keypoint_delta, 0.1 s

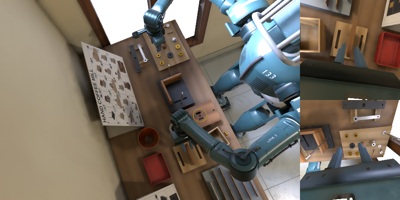R -64 1048 615, 0 100 0, -49 0 87, 44. L 72 1156 137, 18 87 -46, -93 0 -37, 25. Base. Camera 1241, -8 95 31, 100 9 0

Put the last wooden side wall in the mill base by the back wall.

L501509501499500500499500500 B500500500
